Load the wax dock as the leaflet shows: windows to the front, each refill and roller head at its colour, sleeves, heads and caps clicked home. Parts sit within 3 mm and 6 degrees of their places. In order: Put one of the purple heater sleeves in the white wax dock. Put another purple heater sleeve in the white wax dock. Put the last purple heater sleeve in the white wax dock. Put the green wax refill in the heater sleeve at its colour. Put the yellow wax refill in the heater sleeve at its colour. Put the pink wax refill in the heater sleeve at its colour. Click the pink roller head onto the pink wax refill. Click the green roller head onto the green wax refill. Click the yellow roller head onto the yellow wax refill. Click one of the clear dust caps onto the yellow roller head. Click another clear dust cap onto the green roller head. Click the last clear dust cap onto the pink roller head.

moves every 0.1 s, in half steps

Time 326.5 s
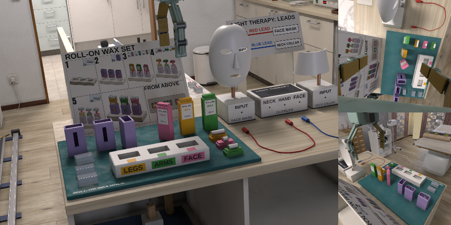C519 R496583631500600499527499404176e390446633

R500500500500500500460
R491496495500500500460
R479492488500500500460
R452500475500500500460
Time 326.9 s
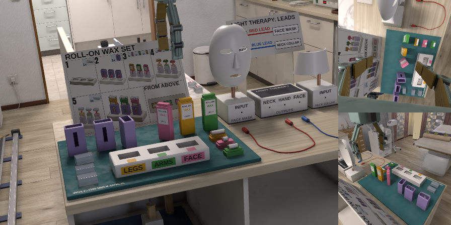C519 R493582629500600499527499404142e389444633

R423516461500500500460
R406528451500500500460
R403530452500500500460
R406536451499500502460
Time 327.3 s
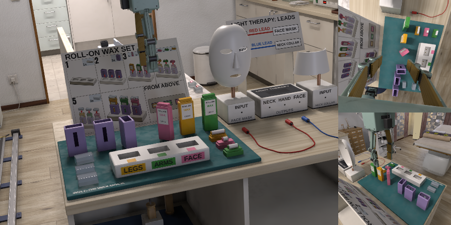C519 R474588619501600499527499404084e378437628

R408544452500500504461
R409552450
R413558450
R413562450
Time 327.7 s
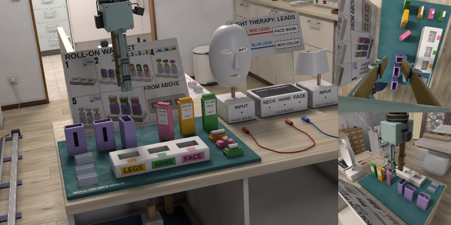C519 R456599609501600500527500404053e372433622

R416562450
R425564455
R437560464
R457550478
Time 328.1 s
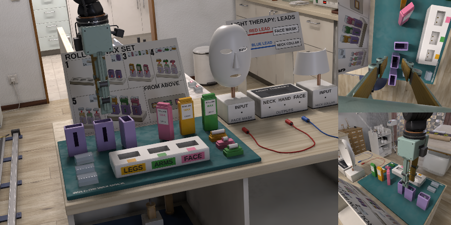C519 R441612600500600500527500404053e371433616

R477536487
R491520495497498501500
R498510499
hold
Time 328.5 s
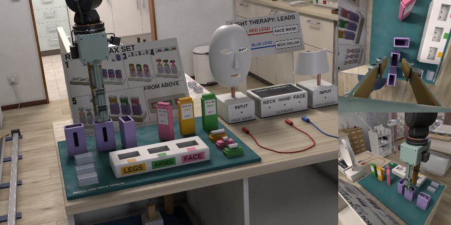C519 R439616599500600499528499404053e373435615

hold
R500504500
R500518500
R503534499
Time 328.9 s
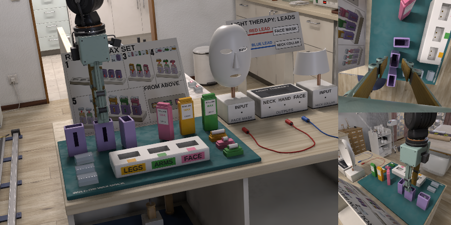C519 R439619599500600499528499404052e375436615

R503542499
R503536499
R500526500
R500514500500500500473
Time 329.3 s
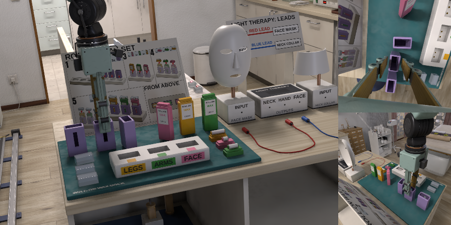C519 R440625599500600499528499404052e380440613

R499506502
R500502500
R500502500
hold
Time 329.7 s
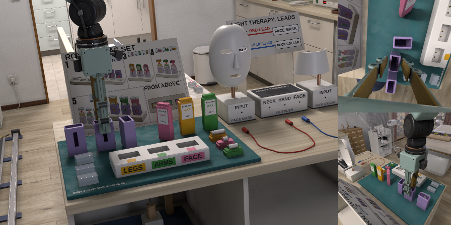C519 R439626599500600499528499404053e381440613

hold
hold
hold
hold
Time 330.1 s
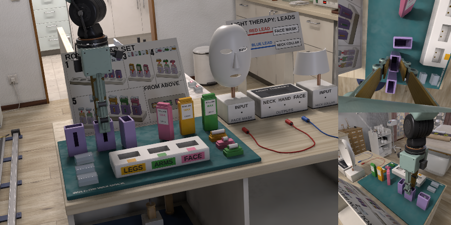C519 R439626599500600499528499404035e381440613

R500486500
R500468500
R502438492
R508418482
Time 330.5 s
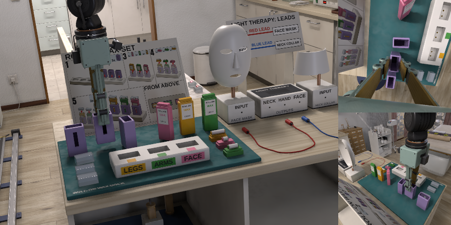C519 R440617598500600499528499404035e376437614

R520414465
R531422449
R541440429
R545456417
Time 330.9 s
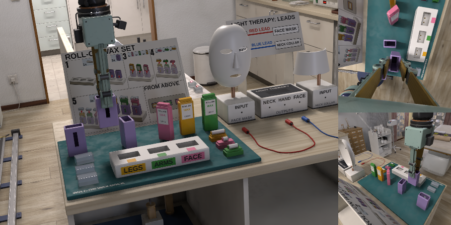C519 R445603589500600500528500404035e369432611

R552480410
R555500407
R553524411
R547542418497502498500
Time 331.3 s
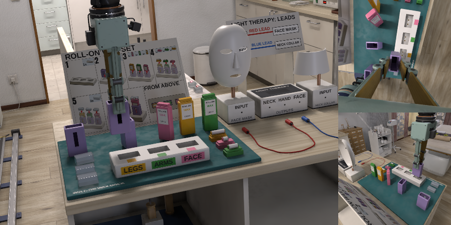C519 R457603568498600501528502404035e375439601

R535556439
R521560459
R509548480
R502530492
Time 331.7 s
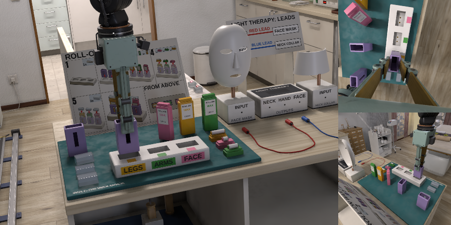C519 R461614561499600500527500404035e384447594

R499512497
R500506500
hold
hold
hold
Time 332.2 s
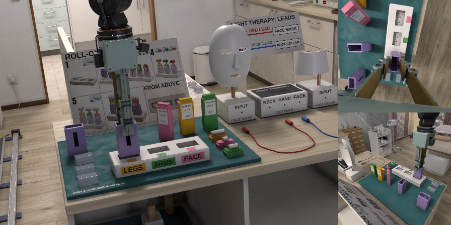C519 R461615561500600499527499404035e384448594

R500502500
R497506501
R497510501
R500510500
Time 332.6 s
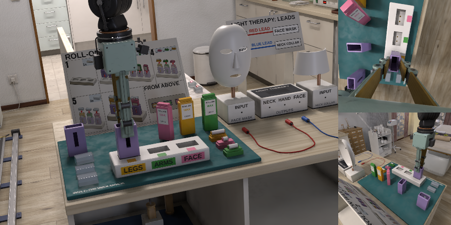C519 R461616561500600499527499404035e385448594

R500510500
R500510500
R500510500
R500510500
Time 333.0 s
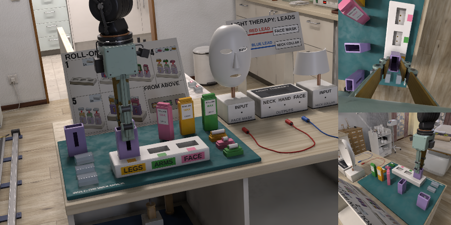C519 R461619561500600499527499404035e386449593

R500512500
R500510500
R500510500
R500510500
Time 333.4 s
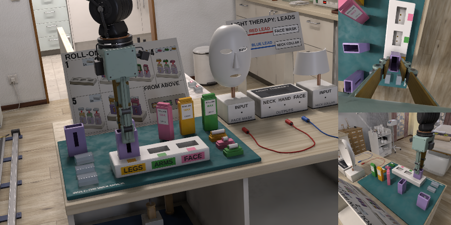C519 R461620561500600499527499404035e387450593

R501510498500500500500
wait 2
R498508499500500500517
R498504499
hold
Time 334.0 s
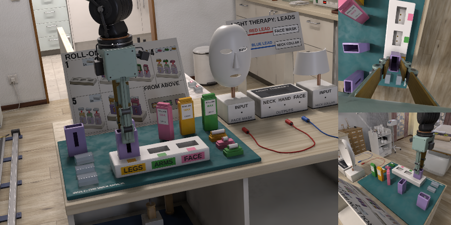C519 R461620561500600499527499404037e387450593

hold
hold
hold
hold
R502482501
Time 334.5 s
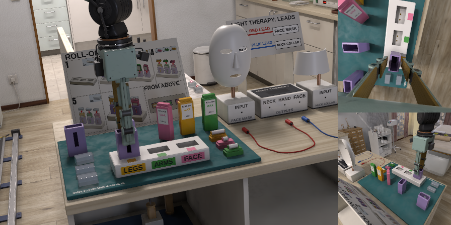C519 R461621561500600499527499404052e387450593

R501464503
R499446502
R493444505
R472454521
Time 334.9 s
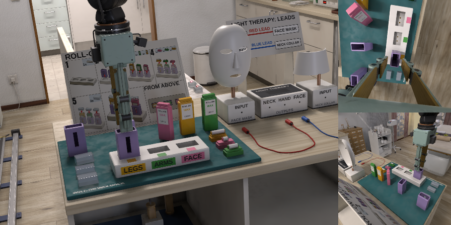C519 R460610562500600499527499404052e382445595

R448470542
R426486557
R413494563
R408502567
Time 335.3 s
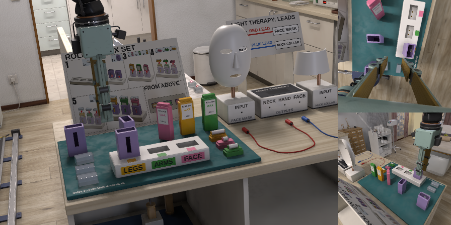C519 R444607574501600498527498404052e371436602

R407510569
R408518567
R410522564
R422526557
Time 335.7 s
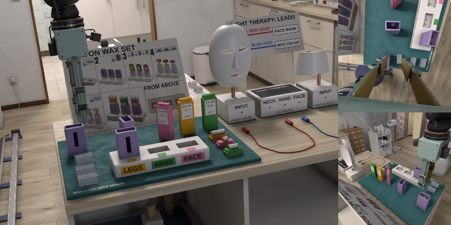C519 R425611587502600498527497404052e362429609

R437530549
R461526533
R479520516
R493512505
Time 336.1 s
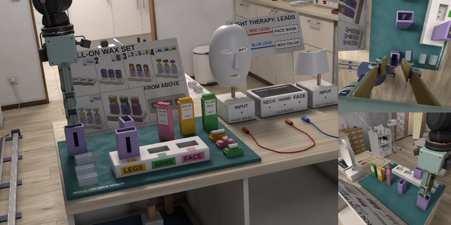C519 R418616593501600498527498404052e362428612

R499506502503500502500
hold
hold
R501518498
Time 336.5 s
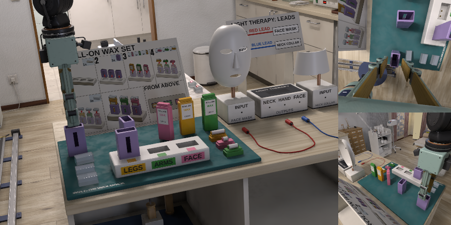C519 R418616593500600499527499404052e363429611

R501538498
R501546498
R501538498
R498524499
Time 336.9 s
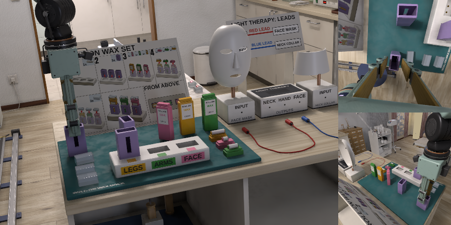C519 R418625593500600500527500404052e370434609

R502516501498498499473
R500506500
R500502500500500500500
R500502500
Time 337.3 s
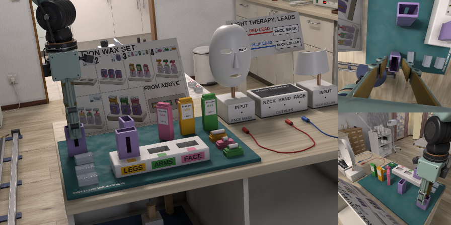C519 R418626593500600499527499404052e371435608

hold
hold
hold
hold
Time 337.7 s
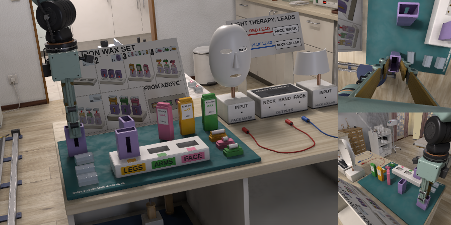C519 R418626593500600499527499404035e371435608

hold
R504486498
R509468496
R525444489
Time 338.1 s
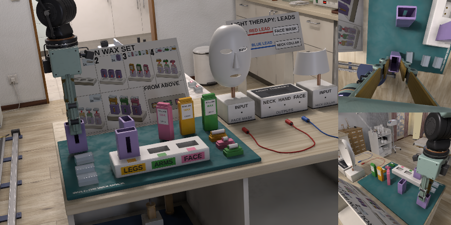C519 R420622592500600499527499404035e369433609

R543430481
R563426474
R576430467
R587440465
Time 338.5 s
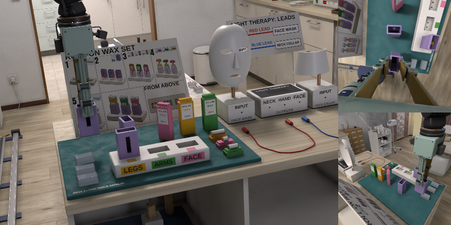C519 R433607587499600500527500404035e364430610

R591448462
R591452462
R591456462
R594462461
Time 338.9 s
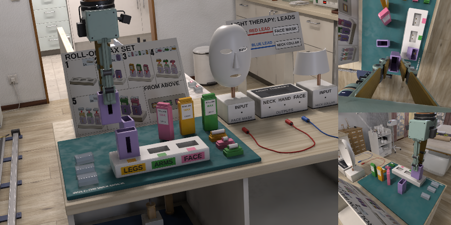C519 R452597579498600500527500404035e369433607

R601470461
R601478461
R600490463
R596506465
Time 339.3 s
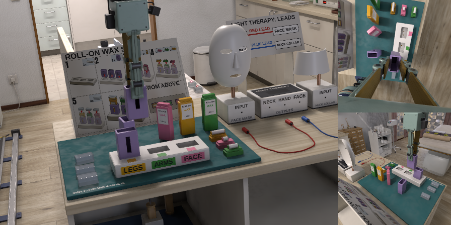C519 R469593572498600500527501404035e379441603

R584524470
R556552479
R526574487497502494500
R507582495
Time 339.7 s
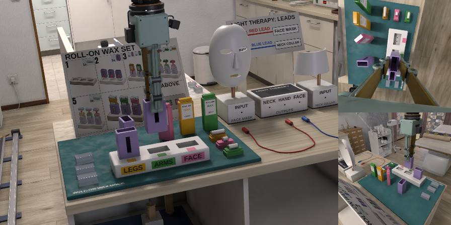C519 R482604567499600499527500404035e391452599

R499576497
R498556499
R498536499
hold
